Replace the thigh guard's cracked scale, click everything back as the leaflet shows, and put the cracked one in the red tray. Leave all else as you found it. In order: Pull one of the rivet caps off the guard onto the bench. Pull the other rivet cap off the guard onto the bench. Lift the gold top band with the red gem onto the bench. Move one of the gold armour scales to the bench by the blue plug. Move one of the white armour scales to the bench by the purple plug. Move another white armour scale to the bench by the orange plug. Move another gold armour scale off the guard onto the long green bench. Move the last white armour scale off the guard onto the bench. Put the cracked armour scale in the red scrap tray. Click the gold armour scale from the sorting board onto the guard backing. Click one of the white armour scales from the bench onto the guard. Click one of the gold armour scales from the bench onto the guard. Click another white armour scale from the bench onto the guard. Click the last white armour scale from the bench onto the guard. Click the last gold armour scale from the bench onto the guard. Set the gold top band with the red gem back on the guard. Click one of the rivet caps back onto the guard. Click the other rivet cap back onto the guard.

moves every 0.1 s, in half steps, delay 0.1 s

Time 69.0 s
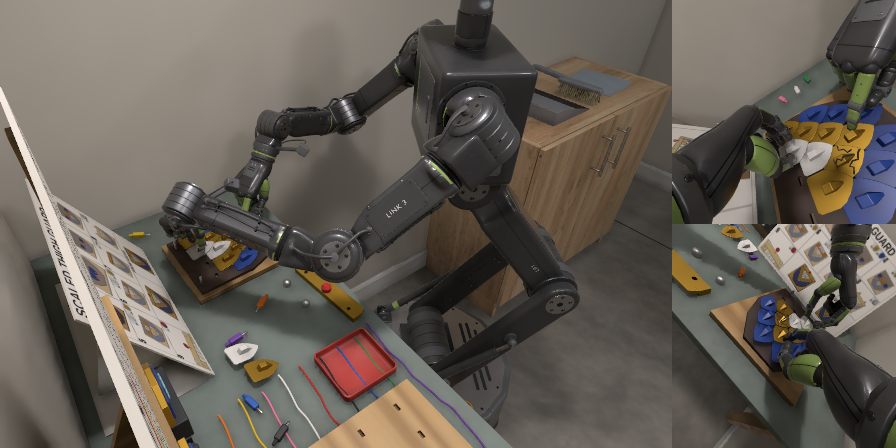C539 R447680484499600497443497418000t533578594i529610621m505540564r490537559l478538555e505653563 L419676455507599511560505421018t515470624i524437625m506437625r490460566l479461559e498643406

L502512500
hold
Ri499492503 Lt500496501i500505500m500505500
hold
Lt500496500i500506500m500505500
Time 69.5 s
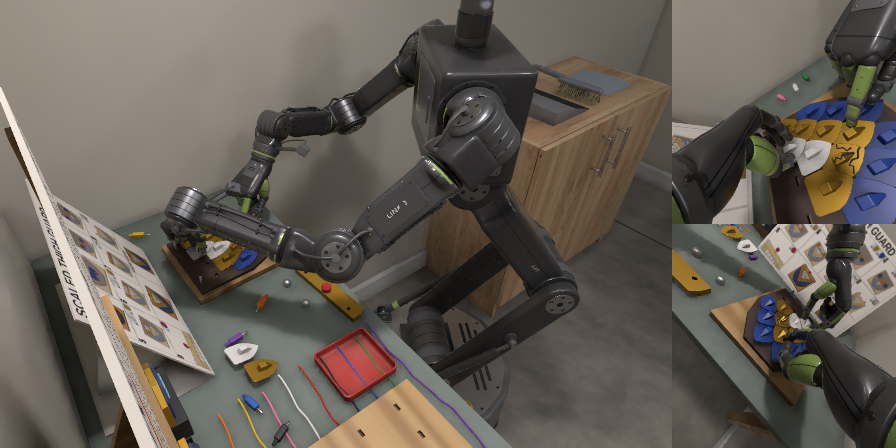C539 R447680484499600497443497418000t533578594i529610621m505540564r490537559l478538555e505653563 L419678455507599511560505421014t515469625i524440626m506440626r490460566l479461559e498643407

Lt500493500i500506500m500506500
Lt500492500i500506500m500501500
Ri500492502 L502506500t500494499i500503499
L502508500t501494498i499503499m500504498
L502506500t501488496i498506498m499508497r500499498l500500499
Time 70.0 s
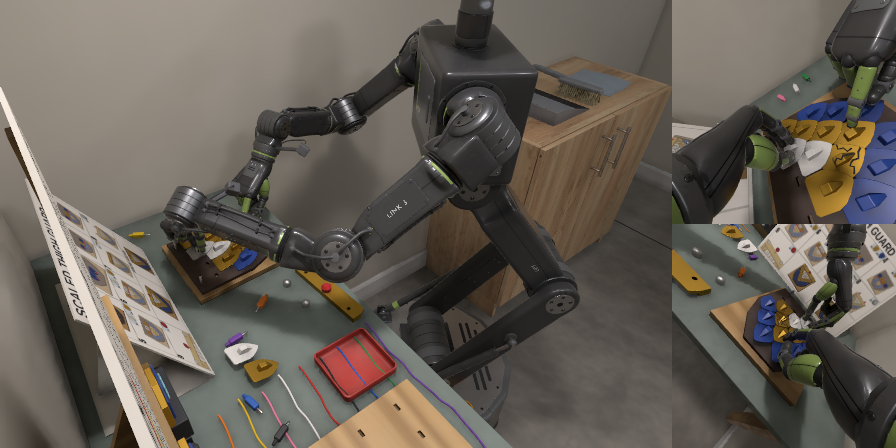C539 R447680484499600497443497418000t533578594i529610621m505540564r490537559l478538555e505653563 L419678455506599511561505421008t515465625i525444626m507442626r490460566l479461559e498643407

Ri500491503 L502502500t502482493i497509496m499511495r500500497l500500497
Ri499490503 Lt502481493i498510496l501500497
Lt502480492i498510496m499510495r500500497
Ri499490504 Lt502480493r500500497l501499498
Ri499490504 Ll500500498
L502500500t502481493r500500497l500500498
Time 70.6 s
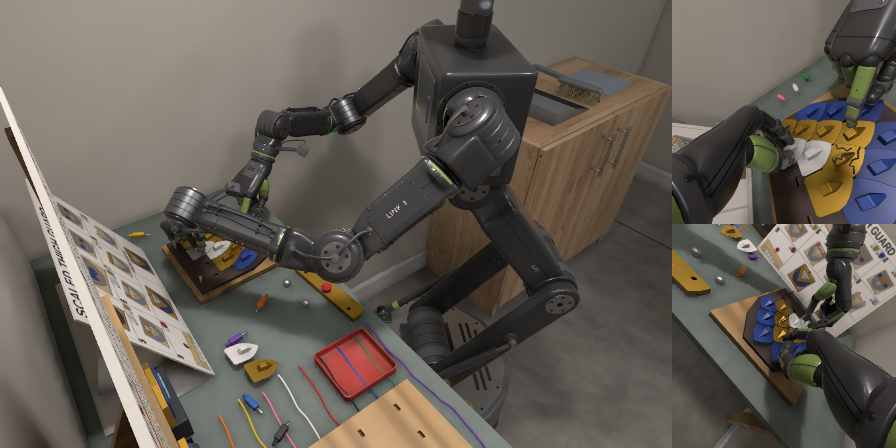C539 R447680484499600497443497418000t533578594i529610621m505540564r490537559l478538555e505653563 L419678455507599511560505420005t515464625i524445625m505444625r490460560l479461554e498643407

L502498500l500500498
L504494501
Ri499491503 L502488500r500499498l500499498
L502480500
L502464498
L506458491498500502500t502486496i498507498m501508497r500499498l500499499
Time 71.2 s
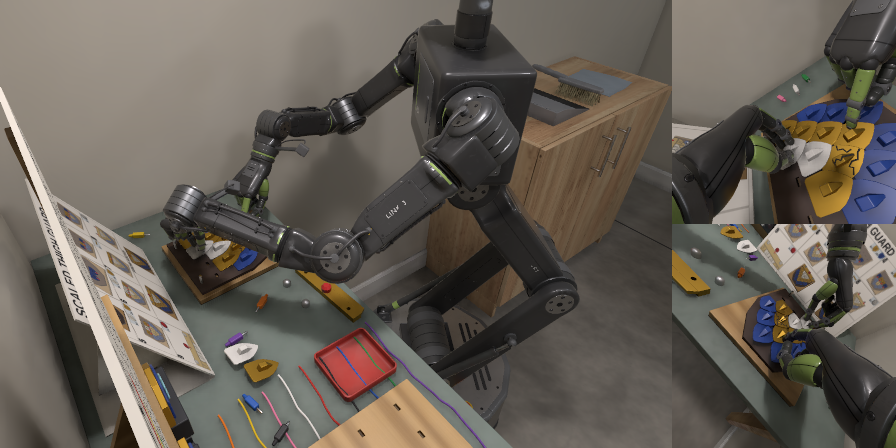C539 R447680484499600497443496418000t533578594i529610622m505540564r490537559l478538555e505653563 L419675455507599511560505421005t514464624i524446625m505444625r490459558l479460552e497642406

L517458471494500507500
L531464445491500512500l500499499
L544482424488500516500t501484495i498508497r499498499
L550494415485500519500t501482493m499508496
L550498413483500519500t502481493i498509496m499509496
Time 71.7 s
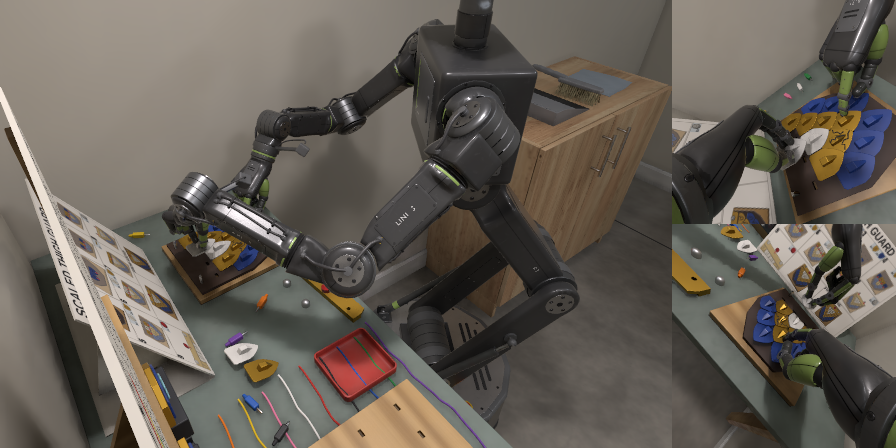C539 R447680484499600497443496418000t533578594i529610622m505540564r490537559l478538555e505653563 L426667441496600503560505420005t515465625i524445626m507444626r490458556l478458551e508644391

Ri499491502 L548498412485500519500t502480492
L548502414485500519500i498510496m499510495
Ri499492502 L546508422485502519500t502481493
L536522440489502514500
Ri499491503 L525536461492500508500t502483494i498508497m499509496
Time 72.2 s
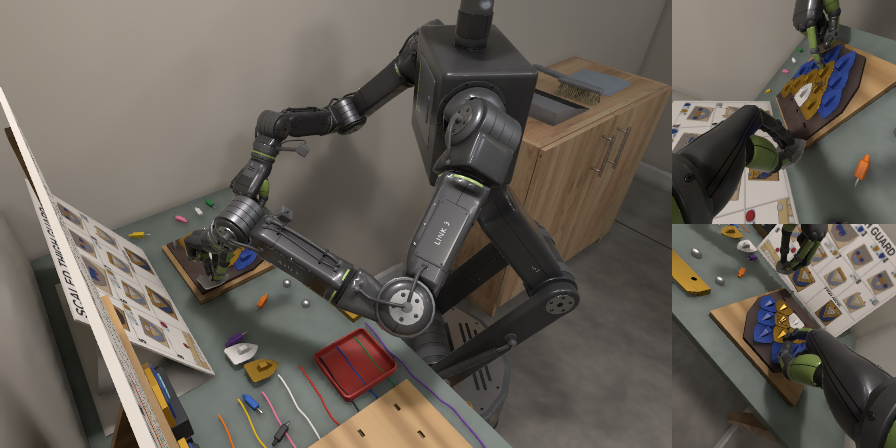C539 R447680484499600497443497418000t533578594i528609621m505540564r490537559l478538555e505653563 L438669418477597490559505419004t515464624i524446626m507444626r490457556l478458551e528644374

L513544478t501485495i498507497m499508496
L507548489498500502500t501486496m499507497
L503546497
L502536500
L502520500
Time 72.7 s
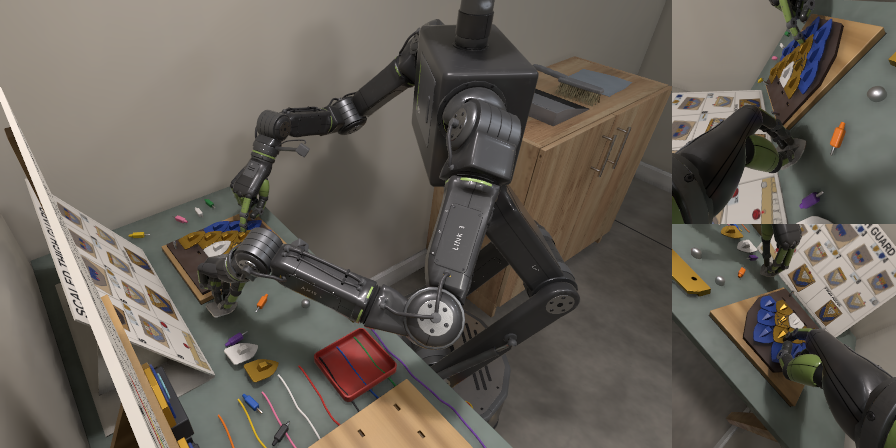C539 R447680484499600497443497418000t533578594i529610621m505540564r490537559l478538555e505653563 L440681413474596487559505419005t515465625i524446625m507444626r490457556l478458551e534647373

L502506502
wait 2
L502500502
Lt502483494m499508496
Ri499491504 Lt502482493i498508497m499509495
Lt503480492i498509497m499510495
Lt502485495i499507498m499508497
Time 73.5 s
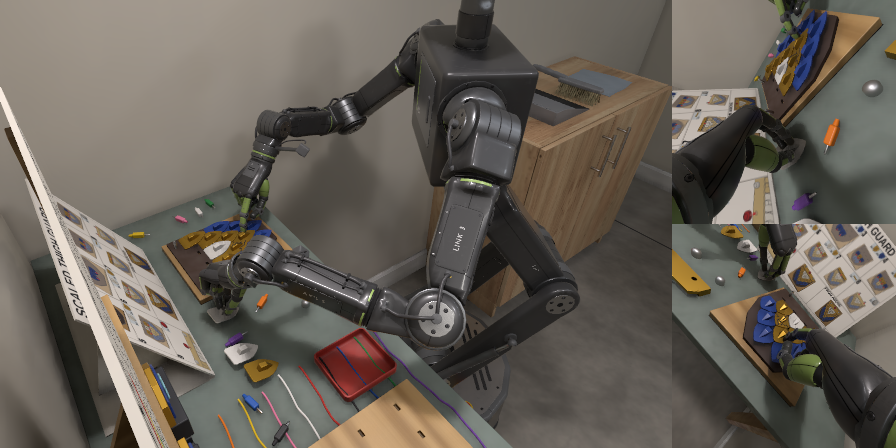C539 R447680484499600497443496418000t533578594i529609622m505540564r490537559l478538555e505653563 L440683413474596487559505419005t514464625i524446625m507444626r490457556l478458551e534647373

Ri500492503 Lt501495499i500502499m500503499
L500498502t500501500i500499500m500499500
L500496502t500503500i500496500m500497500
Ri500493502 L500492502t500505500i500495500m500495500
L502474502t500506499i500492499m500493499r500502504l500501504
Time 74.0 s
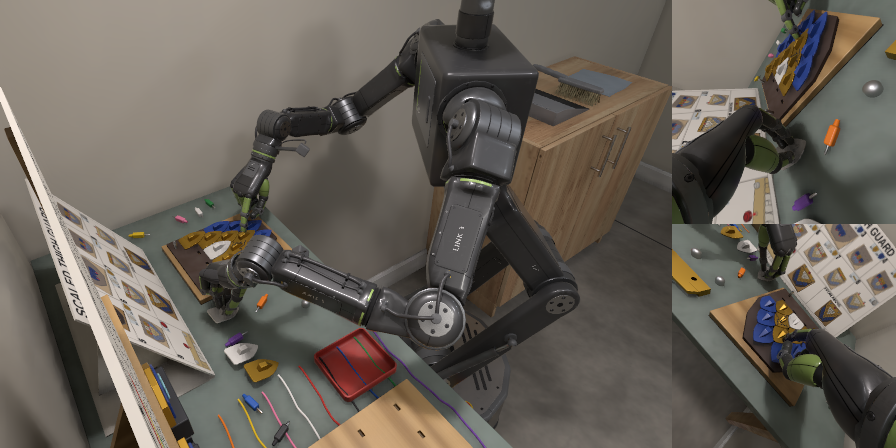C539 R447680484499600497443496418000t533578594i529609622m505540564r490537559l478538555e505653563 L440682413475596487559504419009t514467625i524443626m507442626r490457556l478458551e534647373

Ri499493502 L501452504t501503500i500494500r500501504l500501503
Ri499493502 L496442518503500497500t501500500m500498500r500502507l501502506
L494446538507500489500l500500503
L490462563515500481500r500500504l500500503
L486478581520500474500r500500502l500500502
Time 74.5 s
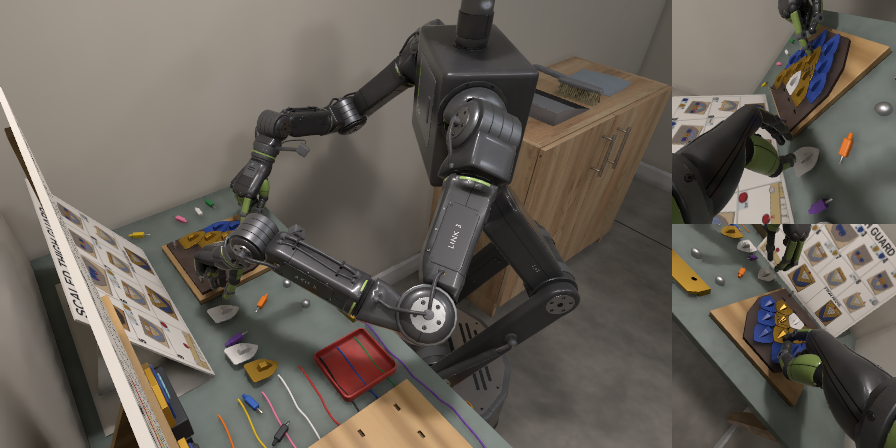C539 R447680484499600497443497418000t533578594i529610622m505540564r490537559l478538555e505653563 L439671419480597491559505419019t515470625i524436626m507437626r490460563l478460557e525645376

L484488591521500472500r500500502
Ri499492502 L483492593521500472500
L487496577517500477500r500500502l501500501
L491502557514498483500
L496516536508498490500
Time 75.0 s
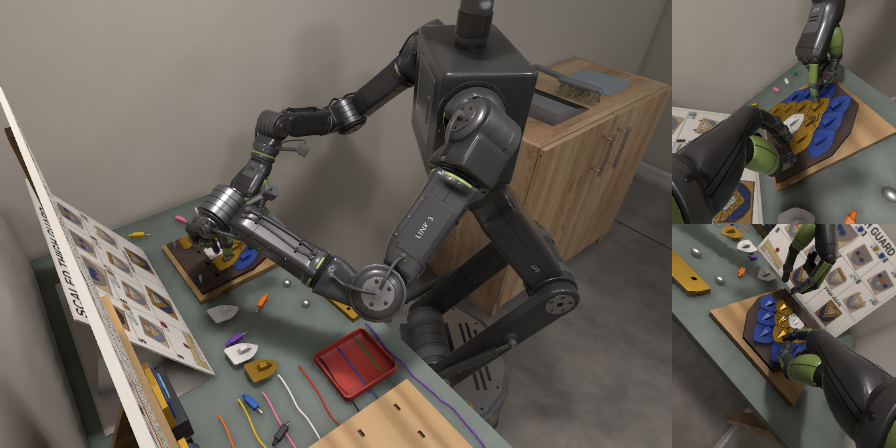C539 R447680484499600497443497418000t533578594i529610621m505540564r490537559l478538555e505653563 L436669442504600509560505420018t515470625i524436626m507437626r490459566l478460559e511646389

L500526520l500501501
L500518508
L501506504
hold
L500500502
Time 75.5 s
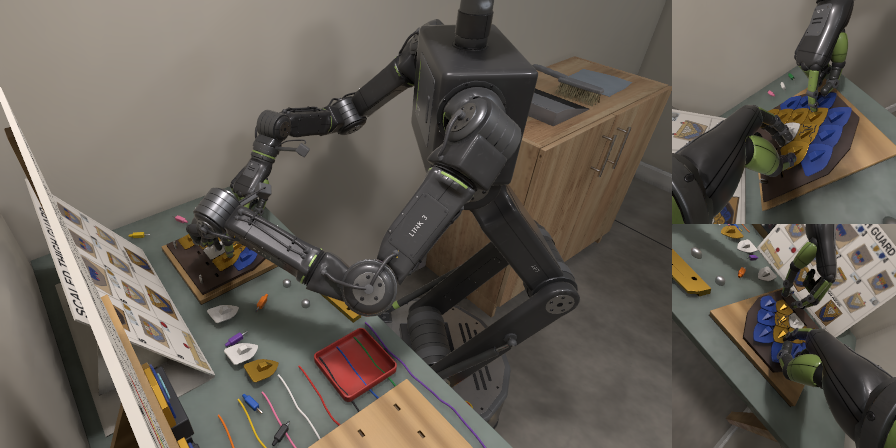C539 R447680484499600497443497418000t533578594i529610621m505540564r490537559l478538555e505653563 L436673446507599511561505421018t515470625i524436626m507437626r490459566l478461560e510648392

L500498502
hold
Ri499491503
hold
L502500500
L500508500500502502500
L498518500
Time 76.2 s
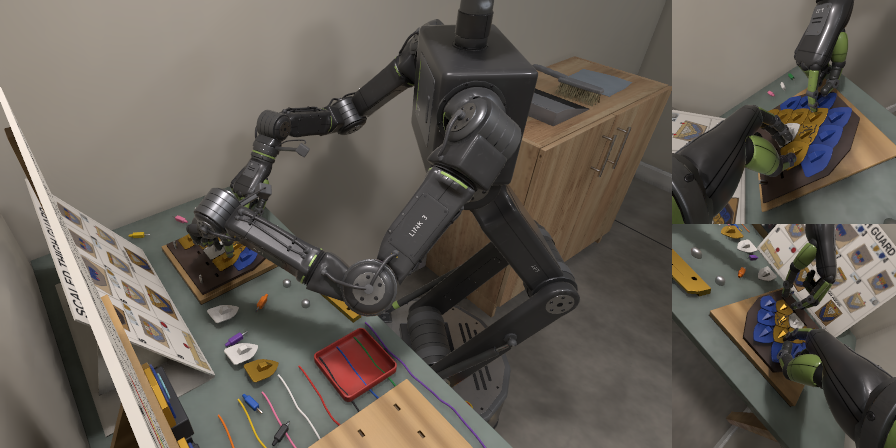C539 R447680484499600497443497418000t533578594i529610621m505540564r490537559l478538555e505653563 L436673446507599511561505421018t515470625i524436626m507437626r490459566l478461560e511648392

Ri499491504 L500522502
L502522502
hold
Ri500492503
Ri500491503 Lt500494500i500506500m500506500
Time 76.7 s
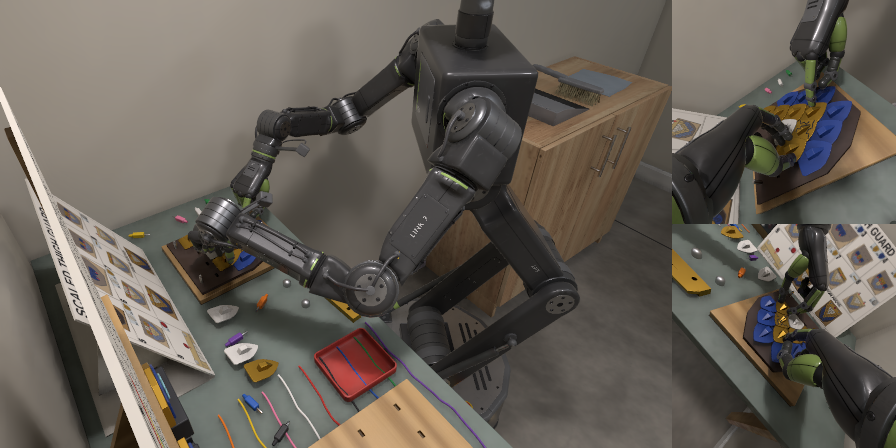C539 R447680484499600497443496418000t533578594i529610622m505540564r490537559l478538555e505653563 L435678446506599511560505420018t515469625i524436626m507437626r490459566l478461560e511649392

hold
Li500506500m500506500
Ri499491502 L502504502t500492499i499506499m499507499
Lt500493499i499506500m499501499
Ri499492502 Lt500496499
